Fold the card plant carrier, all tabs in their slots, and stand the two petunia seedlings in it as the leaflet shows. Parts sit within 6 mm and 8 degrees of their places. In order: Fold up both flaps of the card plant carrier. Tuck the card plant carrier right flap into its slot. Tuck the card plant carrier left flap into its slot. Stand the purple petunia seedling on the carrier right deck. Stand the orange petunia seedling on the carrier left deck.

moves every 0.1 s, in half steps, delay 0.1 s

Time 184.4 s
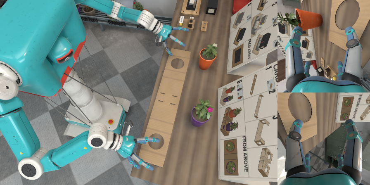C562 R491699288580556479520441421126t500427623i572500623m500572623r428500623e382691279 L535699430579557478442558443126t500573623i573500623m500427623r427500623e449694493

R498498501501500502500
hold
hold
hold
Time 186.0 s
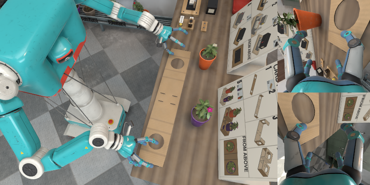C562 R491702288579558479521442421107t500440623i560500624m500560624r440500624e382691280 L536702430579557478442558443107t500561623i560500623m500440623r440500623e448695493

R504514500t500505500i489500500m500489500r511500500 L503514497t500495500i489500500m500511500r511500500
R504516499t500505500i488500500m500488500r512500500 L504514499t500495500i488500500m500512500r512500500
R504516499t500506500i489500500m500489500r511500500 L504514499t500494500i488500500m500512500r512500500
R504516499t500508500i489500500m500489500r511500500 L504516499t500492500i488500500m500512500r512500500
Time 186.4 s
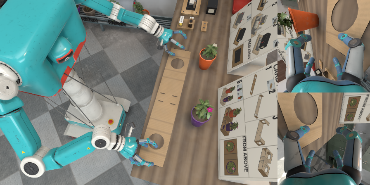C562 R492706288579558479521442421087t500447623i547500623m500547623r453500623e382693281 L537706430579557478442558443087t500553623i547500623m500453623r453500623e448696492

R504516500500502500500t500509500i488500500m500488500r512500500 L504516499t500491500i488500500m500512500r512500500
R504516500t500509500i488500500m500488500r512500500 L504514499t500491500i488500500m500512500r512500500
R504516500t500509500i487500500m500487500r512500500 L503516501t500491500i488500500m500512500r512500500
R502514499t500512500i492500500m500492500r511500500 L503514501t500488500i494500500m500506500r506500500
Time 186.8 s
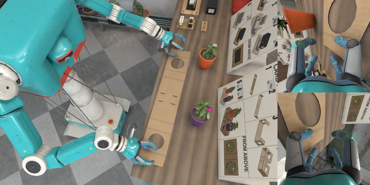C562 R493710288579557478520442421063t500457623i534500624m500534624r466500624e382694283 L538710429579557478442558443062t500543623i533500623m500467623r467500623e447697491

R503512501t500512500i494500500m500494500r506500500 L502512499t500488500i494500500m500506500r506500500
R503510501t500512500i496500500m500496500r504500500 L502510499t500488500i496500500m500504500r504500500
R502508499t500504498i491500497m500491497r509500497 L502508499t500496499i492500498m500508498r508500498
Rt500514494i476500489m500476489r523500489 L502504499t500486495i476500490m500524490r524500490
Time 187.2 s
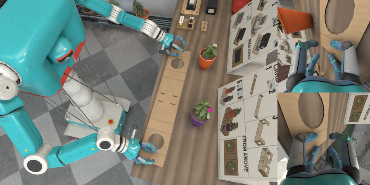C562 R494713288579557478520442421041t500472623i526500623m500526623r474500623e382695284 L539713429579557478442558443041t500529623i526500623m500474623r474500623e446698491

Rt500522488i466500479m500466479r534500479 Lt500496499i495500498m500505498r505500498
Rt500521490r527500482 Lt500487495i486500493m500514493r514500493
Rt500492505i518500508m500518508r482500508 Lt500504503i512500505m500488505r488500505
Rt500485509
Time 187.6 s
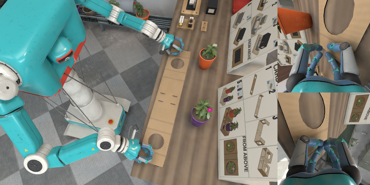C562 R494714288579558478520442421003t500490614i505500614m500507614r495500614e382696284 L539714429579557478442558443016t500518620i512500618m500488618r488500618e446698490

Lt500507503
hold
hold
hold
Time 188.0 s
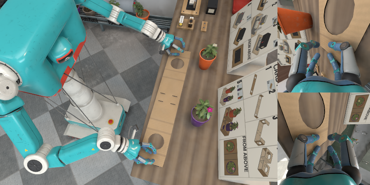C562 R494714288579558478520442421036t500475623i524500623m500525623r476500622e382696284 L539714429579557478442558443035t500525623i524500623m500476623r476500623e446698490

R498498501 L498498501
R498500501 L498500501
Lr499500500
R498502501 L499502503
Rr499500501 Lr498500500
Lt500501501
Rr498500501
Lr497500501
Rr497500501 L498500501r496500501
R496500501 L494500502t500502501
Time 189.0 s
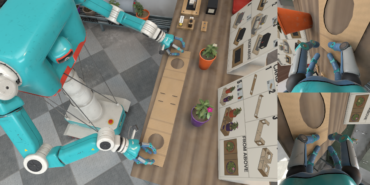C562 R494714288579557478520442421036t500476623i524500623m500525623r476500623e382696284 L539714429579557478442558443035t500524623i524500623m500476623r477500623e446698490

R494500502t500499501 L489500504
R490502502r497500501 L485500506r496500501
R488502502t500498501 L482500504
R488502502r496500501 L482502504t500503501
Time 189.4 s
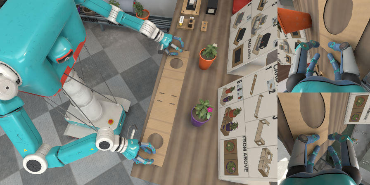C562 R493714288579557478520442421035t500476623i524500623m500525623r477500623e381696284 L537714430579557478442558443035t500524623i524500623m500476623r476500623e445699491

R486502503 L480502503r496500501e490502512
R486502503 L479502506t500503500
R486502503 L477502507
R484502504r495500501 L477502507
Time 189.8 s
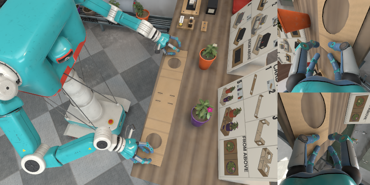C562 R491714289579557478520442421035t500476623i524500623m500525623r476500623e379696284 L533714431579557478442558443035t500524623i524500623m500476623r476500623e442699494

R484502502t500497500 L479502506r495500501
R485502501 L479502508
R486502503 L479502508
R486502503r495500501 L479502506t500503501
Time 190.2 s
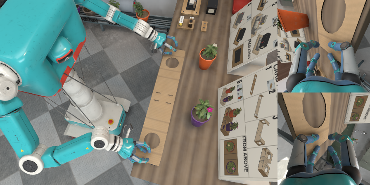C562 R488714289579557478520442421036t500475623i524500623m500525623r476500623e377697284 L529714432579557478442558443035t500525623i524500623m500476623r476500623e439701496

R489502504 L481500505
R491502503t500498501 L484502504
R493502503r495500500 L488502502r495500501
L492502501
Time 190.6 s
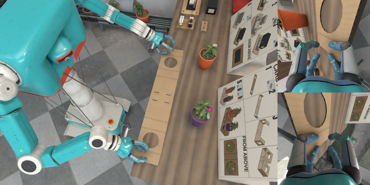C562 R486714290579557478520442421037t500475623i524500623m500525623r475500623e375697284 L525714433579557478442558443036t500525623i524500623m500476623r475500623e437701497

Rt500498501
Rr495500501
hold
hold
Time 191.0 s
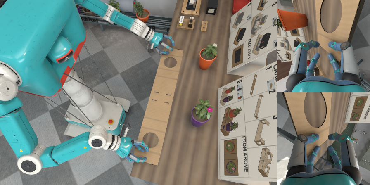C562 R486714290579557478520442421036t500475623i524500623m500525623r475500623e375697284 L525714433579557478442558443036t500525623i524500623m500476623r475500623e436702497

R496504500
R496506500 L496504501
R494506500r495500502 L493504503r495500502
R488506502 L489504504t500502502
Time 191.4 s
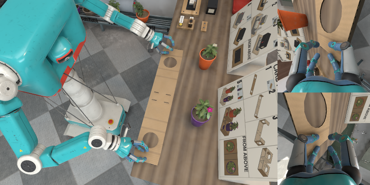C562 R486714290579557478520442421036t500475623i524500623m500525623r475500623e375697284 L525714433579557478442558443036t500525623i524500623m500476623r475500623e436702497

R484506502 L485504506
R484506504 L483504506
R486506503 L485504506t500503501
R488506502r494500501 L487504505
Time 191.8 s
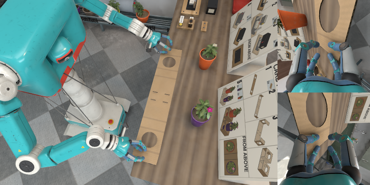C562 R483714291579557478520442421036t500476623i524500623m500525623r476500623e373698284 L522714434579557478442558443034t500524624i524500623m500476623r476500623e434702498

hold
Lt500504501
Rr493500501 Lt500504500
Rt500497501
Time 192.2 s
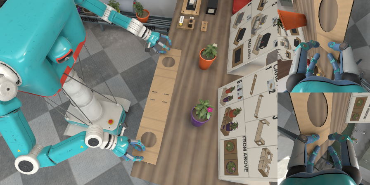C562 R482714291579557478520442421036t500476623i524500623m500525623r476500623e372698284 L521714434579557478442558443035t500524624i524500623m500476623r476500623e433703499

L498504501t500504500r494500501
R494506500 L496504501t500504501
R492506501 L493504503t500504501
R489506500r492500502 L490504502
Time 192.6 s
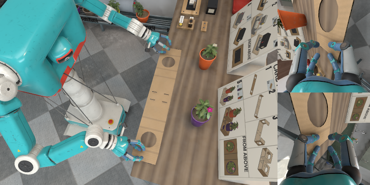C562 R482714291579557478520442421036t500476623i524500623m500525623r476500623e371698284 L521714434579557478442558443035t500525623i524500623m500476623r476500623e433703499

R488504502t500496501 L490502502r493500502
R492500501 L494498500
R494494500 L496492501t500504501
R492490501500500500500 L494488502500500500500
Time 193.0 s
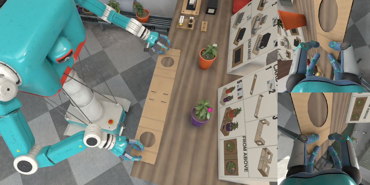C562 R481714291579557478520442421037t500474623i524500623m500525623r475500623e370698284 L519714434579557478442558443037t500526623i524500623m500476623r474500623e432703500

R486490503499500496500 L487488505499500496500t500502501
R479490506498500488500t500502500r497500501e471504502 L477490507498500488500t500498500r499500500e474506516
R471494509496500482500t500503499r499500500 L469494509496500482500t500497500r504500499
R463500510494500479500r504500498 L466500511494500479500r505500499
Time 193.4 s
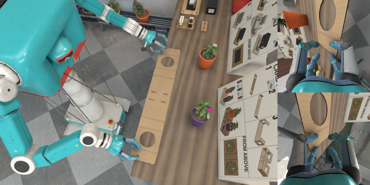C562 R477712292582553477517440422038t500473624i524500623m500525623r469500625e367699284 L516712436582552477446560442038t500527624i524500623m500476623r470500625e429704501

R457504510495500474500r506500498 L463506510493500475500
R460508508493500470500r505500499 L464510507491500471500t500499499r503500499
R468514506491500469500 L470514505491500469500
R477518502491500469500 L478518504493498469500
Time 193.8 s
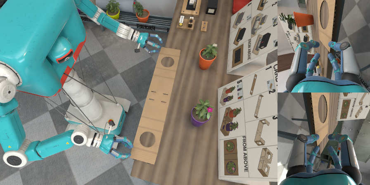C562 R469714294591534475505434425037t500475623i524500623m500525623r474500623e352704292 L508714437590534475458566438036t500525623i524500623m500476623r475500623e414708504

R484522502493500469500 L484520504493498469500
R490520502493500469500 L492520501493500469500e428522446
R496518501491500471500 L496516501493500470500
R502512499493500477500 L503510501493500475500
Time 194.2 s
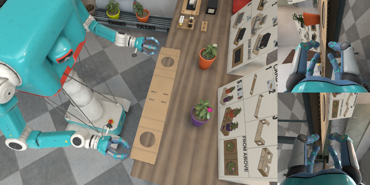C562 R466718294596511474489430429037t500475623i524500623m500525623r475500623e343711310 L506718438596511474474570434036t500525623i524500623m500476623r475500623e397713495

R502508499496500482500 L502510499496500482500
R502504499497500491500 L499508498499502492500
R501500502
hold
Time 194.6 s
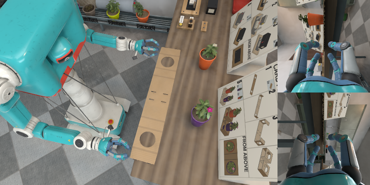C562 R467720294597500474482429432037t500475623i524500623m500525623r475500623e345715325 L506720438596500473481571432036t500525623i524500623m500476623r475500623e387716479

hold
hold
hold
hold
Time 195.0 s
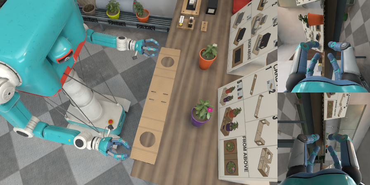C562 R467720295597500474482429432037t500475623i524500623m500525623r475500623e345715326 L506720438596500473481571432036t500525623i524500623m500476623r475500623e387716479

R502498499 L501494497
hold
R500496500
hold
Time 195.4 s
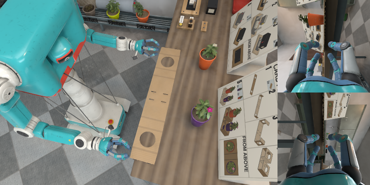C562 R467720294597500474482429432037t500475623i524500623m500525623r475500623e346715326 L506720438596500473481571432036t500525623i524500623m500476623r475500623e388716479

hold
R506498498 L508498499
R512498498 L516498496
R518498496 L519498495
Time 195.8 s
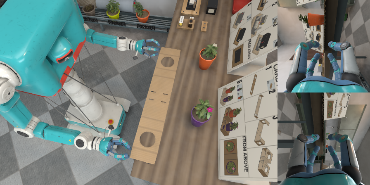C562 R468720294597500474482429432037t500475623i524500623m500525623r475500623e346715325 L508720437596500473481571432036t500525623i524500623m500476623r475500623e388716479

R519496495 L520498497
R518496496 L520496497
R514498497 L518498496
R507498497 L510496498
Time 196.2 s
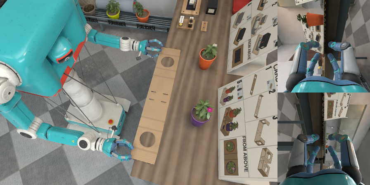C562 R472720293597500474482429432037t500475623i524500623m500525623r475500623e350715324 L512720436596500473481571432036t500525623i524500623m500476623r475500623e393716478

L502496499
hold
hold
R500496500 L500498500
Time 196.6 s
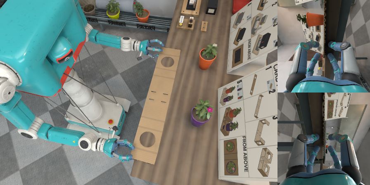C562 R473720293597500474482429432037t500475623i524500623m500525623r475500623e351716324 L513720436596500473481571432036t500525623i524500623m500476623r475500623e394717478

hold
Rt500505500i496500500m500496500r505500500 Lt500496500i495500500m500505500r505500500
hold
Rt500505500m500495500r505500500 Lt500496500i494500500m500506500r505500500
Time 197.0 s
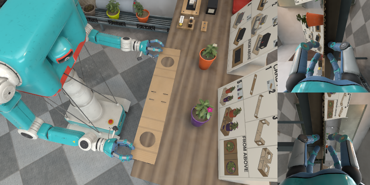C562 R473720293597500474482429432033t500477623i523500623m500523623r477500623e351716324 L513720436596500473481571432032t500523623i523500623m500477623r477500623e394717478

Rt500505500i496500500m500495500r505500500 Lt500496501i494500500m500506500r505500500
Rt500505500i496500500m500495500r505500500 Lt500496501i494500500m500506500r505500500
Rt500505500m500495500r506500500 Lt500495500i494500500m500506500r505500500
Rt500505500i496500500m500495500r506500499 Lt500494500i494500500m500506500r505500500
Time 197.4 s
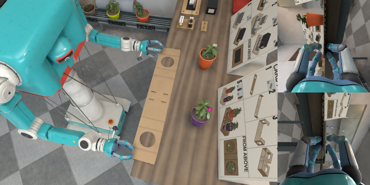C562 R473720293597500474482429432021t500484623i519500623m500518623r482500623e351716324 L513720436596500473481571432020t500518624i516500624m500484624r483500623e394717478

Rt500505500i496500500m500495500r506500499 Lt500494500i494500500m500506500r505500500
Rt500505500i496500500m500495500r505500500 Lt500494500i494500500m500506500r506500500
Rt500505500i496500500m500495500r504500500 Lt500494499i493500499m500507499r506500499
Rt500505500i496500500m500495500r505500500 Lt500494499i493500499m500507499r506500499
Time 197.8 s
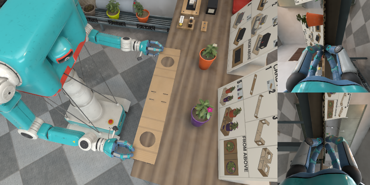C562 R473720293597500474482429432010t500490623i514500623m500513623r489500623e351716324 L513720436596500473481571432007t500511624i510500624m500490624r488500624e394717478

Rt500505500i496500500m500494500r505500500 Lt500493496i490500494m500510494r509500495
Rt500500499i495500500m500499499r505500500 Lt500481487i473500479m500527479r526500481
Rt500499499i495500500r501500499 Lt500472476i462500460m500538460r537500463
Rt500515491i483500489m500479487r519500487 Lt500470473i460500455m500540455r539500459
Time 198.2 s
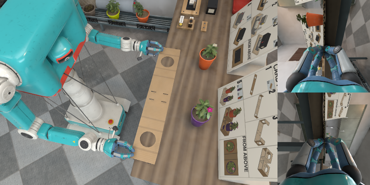C562 R473720293597500474482429432007t500491624i511500624m500511624r491500624e351716324 L513720436596500473481571432001t500508622i507500623m500493623r492500622e394717478

Rt500527482i469500474m500464472r533500471 Lt500471474i461500456m500539456
Rt500533472i462500458m500458457r540500456 Lt500472475
Ri463500461m500460458
hold
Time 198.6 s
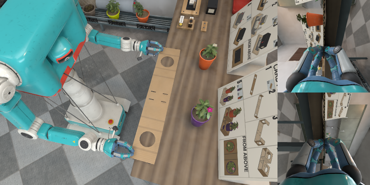C562 R473720293597500474482429432000t500494623i508500622m500508623r493500622e351716324 L513720436596500473481571432000t500507622i507500623m500493623r492500622e394717477

Rt500530473
L498498501500500500500
L498500501
hold
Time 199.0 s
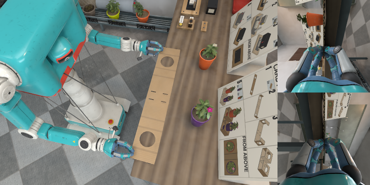C562 R473720293596500474482429432000t500494622i508500622m500508623r493500622e351716324 L513720436596500473481571432000t500507622i507500623m500493623r492500622e394717477

hold
hold
R500494500491500503500 L498496501510500498500
R500492500481500505500 L497494499519500495500
R501490502472500506500 L499492498528500494500
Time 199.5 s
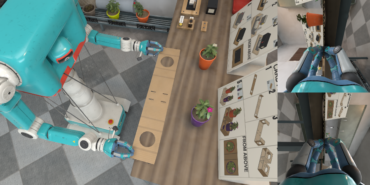C562 R473720293596500474482427434000t500494622i508500622m500508623r493500622e351716324 L513720436596500473482573434000t500507622i507500623m500493623r492500622e394717477

R501488502469500507500 L499490498531500493500
R501488504467500510500 L499490498535500491500e515496535
R501488504466500511500e496496472 L499488496537500490500
R501488504463500510500i463500460 L497488497537500490500
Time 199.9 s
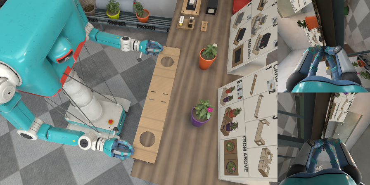C562 R473718293596500473486413452000t500494622i508500622m500508623r493500622e351715322 L513719436596500474487587452000t500507622i507500623m500494623r492500622e396716481

R501490504463500510500 L497490497535500491500
R501490504466500511500 L499490496535500491500
R502492506466500511500 L498490494537500490500
R502492506466500511500 L498492494536500493500
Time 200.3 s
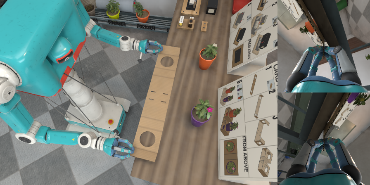C562 R473717294596500473493403477000t500494622i508500622m500508623r493500622e350714317 L512717435597499474494597476000t500507622i507500623m500494623r492500622e399715488

R500494506467500510500 L498492494532500494500
R500494506473500508500 L498494494528502494500e519492523
R500494504477500507500t499530473m499461459 L498494494523502493500
L499496496514500497500
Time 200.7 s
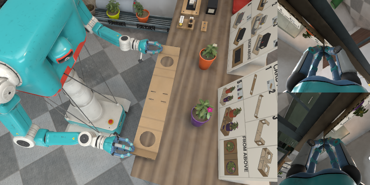C562 R473716295596500473500400500000t500494622i508500622m500508623r493500622e350713313 L512716434596500473500600500000t500507622i506500623m500494623r492500622e403714493

R501498502496500501500
L499498498t500473477
hold
R501498502498500501500 L499498498500500500500
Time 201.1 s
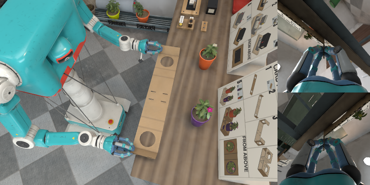C562 R473715295596500473502400506000t500494622i508500622m500508623r493500622e350713312 L512715434596500473502600506000t500507622i506500623m500494623r492500622e404713494

R499496503491500503500t499530473i463499459m499461459e499494485 L499498496508500499500
R500494504482500504500t499530473m499461459 L499496496518500496500
R500494506473500508500t499530473m499461459 L498494494528500494500
R503494507467500510500t499530473i463499459m499461459 L499494492533500492500
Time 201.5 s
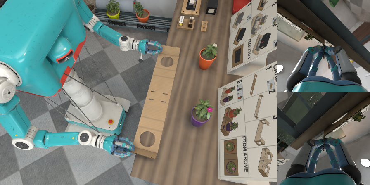C562 R473715295596500474503401513000t500494622i508500622m500508623r493500622e350712311 L512715434596499473504599513000t500507622i506500623m500494623r492500622e405713494

R503492507465500509500t499530473i463499459m499461459 L497494493535500491500e522492519
R501494508463500510500t499530473i463499459m498461459r539499456 L497496493537500490500
R501494508464500511500t499530473i463499459m498461459r539499456e506488466 L497496493537500490500
R503494507466500511500t499530473i463499459m498461459r539499456 L497496493535500491500
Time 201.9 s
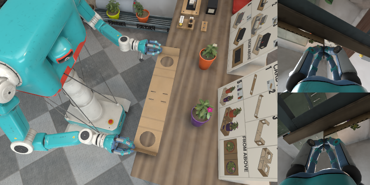C562 R474714297596499474510408538000t500494622i508500622m500508623r493500622e350711305 L511715432596499473511592538000t500507622i506500623m500494623r492500622e409711498

R503496507465500509500t499530474i463499459m498461460r539499456 L497496493536500493500
R502496510463502510500t499530474i463499459m498461460r539499456 L497496493536498493500i461499455m500539455r538499460
R502496510465502509500t499530474i463499459m498461460r539499456e511488477 L497498493535498491500
R501496508466500511500t499530473i463499459m498461460r539499456 L499498492535500491500
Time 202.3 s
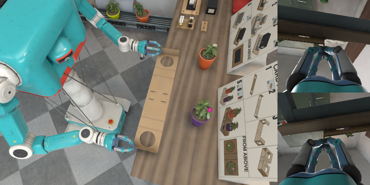C562 R474714298596500473517423561000t500494623i508500622m500508623r493500622e352709300 L511714431596500473517578561000t500507622i506500623m500494623r492500622e412710500

R503498507469500509500t499530473i463499459m498461460r539499456 L497498493531500493500
R502500506473500508500t499530474i463499459m498461460r539499456 L497498493527500492500
R500500504479500506500t499530474i463499459m498461460r539499456 L498498494521500494500
R500498504484500504500t499530474i463499459m498461460r539499456 L499498496516500496500
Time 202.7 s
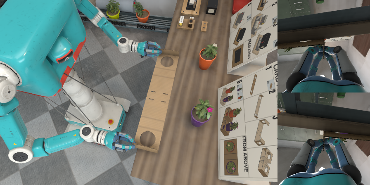C562 R475714300596500474521440577000t500494623i508500622m500508623r493500622e354706296 L510714429596500473522560577000t500507622i506500623m500494623r492500622e415709501

Rt499530473i463499458m498461460r539499456
R500498500t499530473i463499458m498461460r539499456
Rt499530473i463499458m498461460
Rt499530474i463499459m498461461r539499456
R500496500498502501500t499530474i463499459m498461461r539499456 L499496498
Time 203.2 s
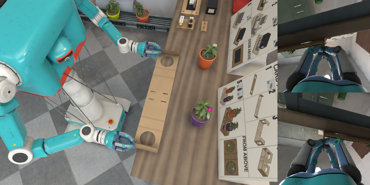C562 R475714300597500474522446581000t500494622i508500622m500508623r493500622e354706295 L510714429596500473523554581000t500507622i506500623m500494623r492500622e416709501

R503490501494502502500t499530474i463499459m498461461r539499456 L500490496506498500500
R505482502488500502500t499530473i463499458m498461460r539499455 L504480492512498498500
R508474505484500504500t499530473i463499458m498461460r539499455 L505474492516500496500
R512470508481500505500t499530474i463499459m498461461r539499456 L507470489518500496500
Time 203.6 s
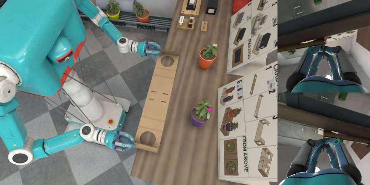C562 R475712300597500474523450583000t500494623i508500622m500508623r493500622e355705294 L511713428596500474523550583000t500507622i506500623m500494623r492500622e417708501

R512468510478500504500t499530474i463499459m498461461r539499456 L508468486521500494500e533488503
R513468512476502505500t499530474i463499459m498461461r539499456 L506466483523500493500
R514468516475502507500t499530474i463499459m498461461r539499456 L505466479525500493500
R516468520475500507500t499530474i463499459m498461461r539499456 L504468477525500493500
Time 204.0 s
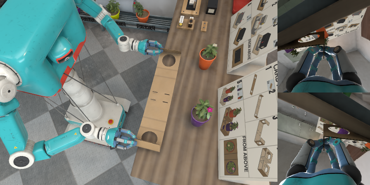C562 R478706302596500473525464590000t500494623i508500622m500508623r493500622e359703290 L512707426596500473525536590000t500507622i506500623m500494623r492500622e423706502

R517472522474500505500t498530474i463499459m498461461r539499456 L503470473527500492500
R517474523472500506500t498530473i464499459m497461461r539499455 L502474471528500494500
R516476526469500509500t498530473i464499459m497461460r539499455 L501476470530500493500i461499455r538499461
R516478526469500509500t498530474i464499460m497461461r539499456 L501478470531500491500i461499455r538499461
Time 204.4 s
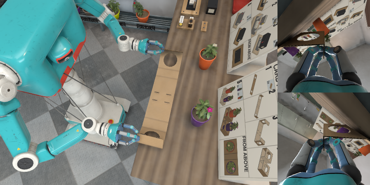C562 R481701306596500473526485595000t500494623i508500622m500508623r493500622e365701287 L513701421596500473526515595000t500507622i506500622m500494623r492500622e430704500

R512482526470500507500t498530474i464499460m497461461r539499456 L498482471531500491500i461499455r538499461
R507486523474500505500t498530474i464499460m497461461r539499456e527490492 L498488477527500492500i461499455r538499461
R504492516484500504500t498530473i464499460m497461461r539499455 L497492486516500496500i461499455r538499461
Rt498530473i464499460m497461461r539499455 Li461499455r538499461
